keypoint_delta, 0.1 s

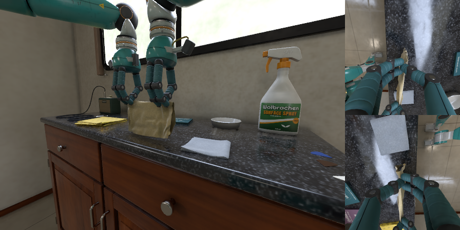R -22 14 342, 1 100 1, -55 2 -84, 0, tips 0 -4 142, 12 5 144, -12 5 144. L -135 13 425, 1 100 1, 55 -1 84, 0, tips 0 3 141, 12 -5 145, -12 -6 145. Head 33 8. Camera 941, 0 14 99, 100 0 0

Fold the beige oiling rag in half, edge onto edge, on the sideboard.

R499495497500500500500500500t500518489i500486493m500484492 L498495497498500498498500498t500483490i500516492m500517492
